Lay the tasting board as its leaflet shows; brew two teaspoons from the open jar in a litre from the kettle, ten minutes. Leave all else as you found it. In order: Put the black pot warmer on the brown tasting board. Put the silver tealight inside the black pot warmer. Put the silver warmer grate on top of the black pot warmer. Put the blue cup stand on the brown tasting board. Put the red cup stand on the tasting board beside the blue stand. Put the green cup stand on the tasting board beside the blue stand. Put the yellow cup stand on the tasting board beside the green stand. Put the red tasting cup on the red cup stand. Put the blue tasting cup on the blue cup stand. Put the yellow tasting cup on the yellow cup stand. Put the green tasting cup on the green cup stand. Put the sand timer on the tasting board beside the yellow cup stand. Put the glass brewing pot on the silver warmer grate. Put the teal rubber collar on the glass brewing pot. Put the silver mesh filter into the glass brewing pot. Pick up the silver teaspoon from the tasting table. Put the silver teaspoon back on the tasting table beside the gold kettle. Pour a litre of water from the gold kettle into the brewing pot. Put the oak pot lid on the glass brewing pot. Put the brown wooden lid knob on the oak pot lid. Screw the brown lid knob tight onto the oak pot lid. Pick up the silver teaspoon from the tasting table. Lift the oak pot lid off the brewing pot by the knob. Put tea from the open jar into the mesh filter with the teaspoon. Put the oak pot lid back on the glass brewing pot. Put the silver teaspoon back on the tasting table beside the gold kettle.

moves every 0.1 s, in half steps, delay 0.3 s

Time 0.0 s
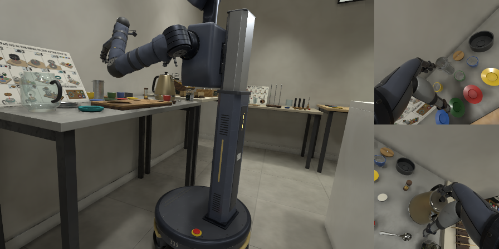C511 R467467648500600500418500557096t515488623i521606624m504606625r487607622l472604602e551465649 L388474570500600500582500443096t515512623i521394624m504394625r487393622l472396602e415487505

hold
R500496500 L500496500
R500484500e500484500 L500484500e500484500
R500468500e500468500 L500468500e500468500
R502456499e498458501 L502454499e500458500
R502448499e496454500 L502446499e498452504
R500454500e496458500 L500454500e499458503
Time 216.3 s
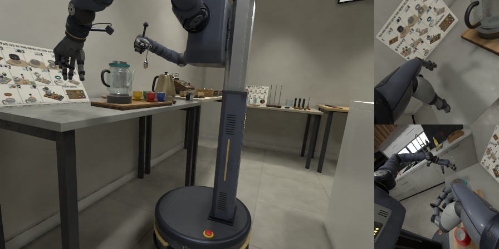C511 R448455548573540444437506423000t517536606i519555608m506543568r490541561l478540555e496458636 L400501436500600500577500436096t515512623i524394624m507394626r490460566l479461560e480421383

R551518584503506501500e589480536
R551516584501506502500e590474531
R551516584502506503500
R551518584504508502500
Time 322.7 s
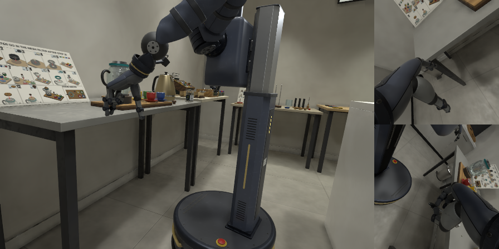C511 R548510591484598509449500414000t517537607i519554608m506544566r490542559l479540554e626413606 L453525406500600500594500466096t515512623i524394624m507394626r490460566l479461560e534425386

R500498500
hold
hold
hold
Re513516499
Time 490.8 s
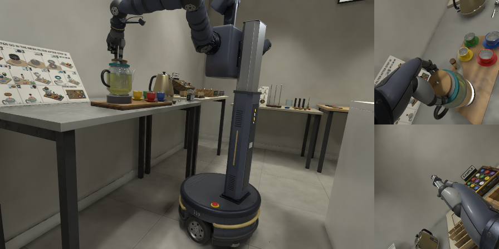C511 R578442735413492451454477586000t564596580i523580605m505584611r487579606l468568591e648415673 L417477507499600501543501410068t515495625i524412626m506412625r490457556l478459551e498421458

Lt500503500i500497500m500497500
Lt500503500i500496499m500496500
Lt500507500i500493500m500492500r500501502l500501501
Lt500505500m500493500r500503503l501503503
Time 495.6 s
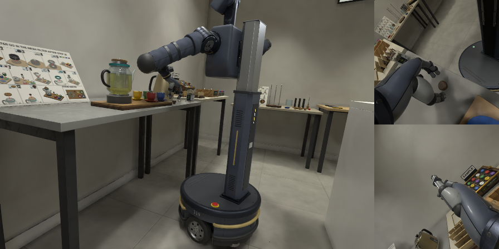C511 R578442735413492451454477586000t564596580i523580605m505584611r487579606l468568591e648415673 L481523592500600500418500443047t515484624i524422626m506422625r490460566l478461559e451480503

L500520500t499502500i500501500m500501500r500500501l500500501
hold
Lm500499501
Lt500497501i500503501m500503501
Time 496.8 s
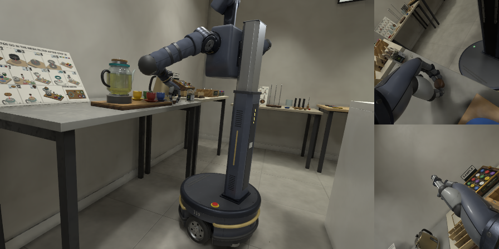C511 R578442735413492451454477586000t564596580i523580605m505584611r487579606l468568591e648415673 L481529592501600501418502443023t515473624i524435625m506435625r490460566l479461559e452481502

Lr500500497
Ll500500498
Lr500500497l500500498
hold
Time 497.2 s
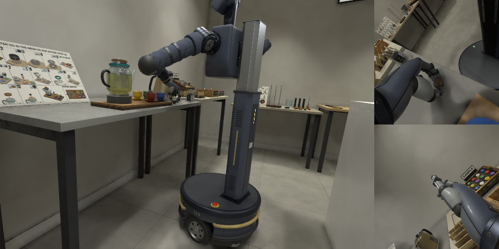C511 R578442735413492451454477586000t564596580i523580605m505584611r487579606l468568591e648415673 L481529592501600501418502443021t515471624i524435625m506435625r490460562l479460555e453482502

Lr500499497l500499498
hold
hold
L500498500r500499498l500499499
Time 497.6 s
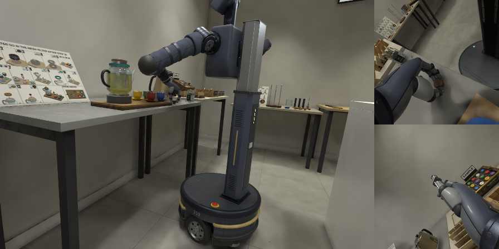C511 R578442735413492451454477586000t564596580i523580605m505584611r487579606l468568591e648415673 L481529592501600501418502443021t515471624i524436625m507435625r490460559l479460553e453482502

L500494500
L499480498
L496466493500498500500r499498499
L483446477500486500500
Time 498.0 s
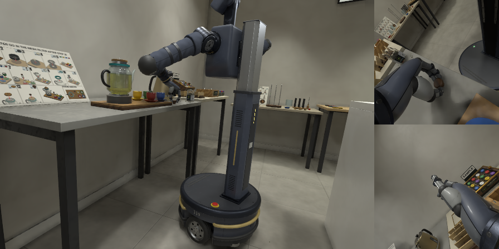C511 R578442735413492451454477586000t564596580i523580605m505584611r487579606l468568591e648415673 L481528592501600501418502443021t515471624i524436625m507435625r490458556l478459552e452481503

L470428460500474500500
L463422448500468500500
L460420445499466498500
L458422444499466498500
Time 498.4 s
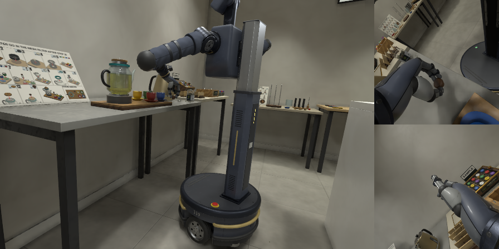C511 R578442735413492451454477586000t564596580i523580605m505584611r487579606l468568591e648415673 L478519589501600501422502437021t515471624i524436625m507435625r490457556l478458551e452477499

L455428443500468500500
L453434437500468500500
L450438432500468500500
L447446431499466498500e580382450
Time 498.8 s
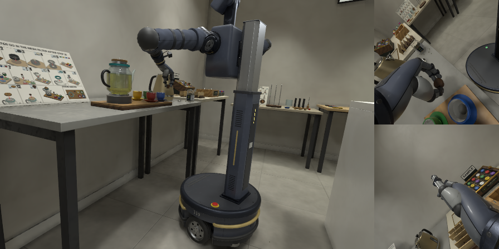C511 R578442735413492451454477586000t564596580i523580605m505584611r487579606l468568591e648415673 L468499575501600502443502418021t515471624i524436625m507435625r490457556l478458551e458449478

L445452431499466498500
L443456427500466500500
L442460423498466501500
L443462420498466501500
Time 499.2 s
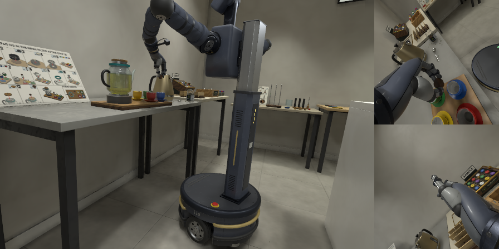C511 R579442735413491451454477586000t564596580i523580605m505584611r487579606l468568591e648415673 L458488562501600502463502407021t515471624i524436625m507435625r490457556l478458551e471428469

L441464421500466500500
L441466421499466498500
L439466422499466498500
L440466424498466501500e532480499
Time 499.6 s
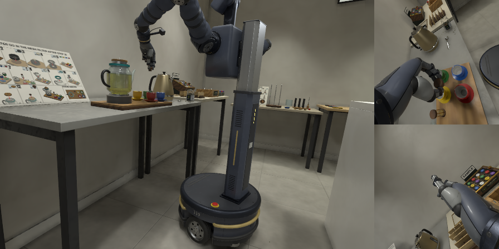C511 R578442735413491451454477586000t564596580i523580605m505584611r487579606l468568591e648415673 L446479545500600502489502401021t515471624i524436625m507435625r490457556l478458551e488415463

L443468425498466501500e527478502
L447470431498466501500e521490499
L451474437498466501500t503485496e515508493
L453478437500472500500
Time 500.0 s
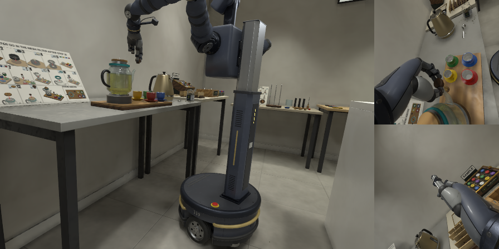C511 R578442735413492451454477586000t564596580i523580605m505584611r487579606l468568591e648415673 L431471526500600502518502402021t515471624i524436625m507435625r490457556l478458551e499410461

L454482439500478500500
L463490452498486501500
L475498468497492499500
L488500484
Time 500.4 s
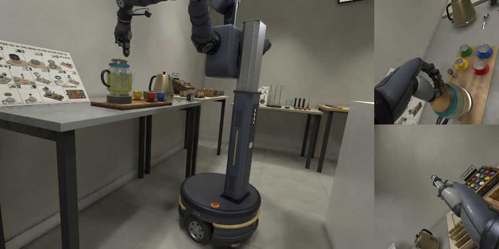C511 R578442735413492451454477586000t564596580i523580605m505584611r487579606l468568591e648415673 L422466513499600502537502407021t516471624i524436625m507436625r490457556l478458551e501411460

L496500498500498500500
hold
hold
L500502500t501484495
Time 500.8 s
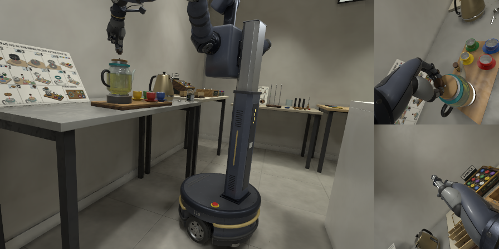C511 R578442735413492451454477586000t564596580i523580605m505584611r487579606l468568591e648415673 L417465507500600501543501410021t516471624i524436625m507436625r490457556l478458551e500412461

L499506498
L499514498
L500518500
L500518500
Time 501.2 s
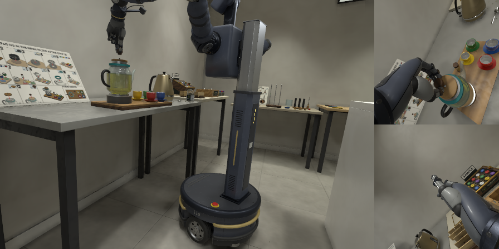C511 R578442735413492451454477586000t564596580i523580605m505584611r487579606l468568591e648415673 L417466507500600501543501410020t515471624i524436625m507436625r490457556l478458551e500412460

L500516500
L500512500
L500506500
L500502500
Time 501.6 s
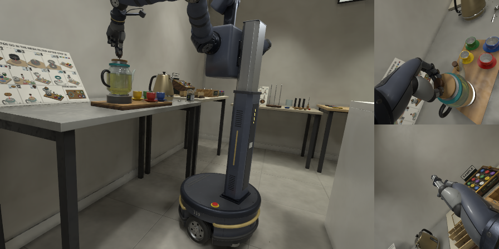C511 R578442735413492451454477586000t564596580i523580605m505584611r487579606l468568591e648415673 L417470507500600501543501410020t515471624i524436625m507435625r490457556l478458551e499413460

hold
hold
L500502500500508500500
L500502500500518500500
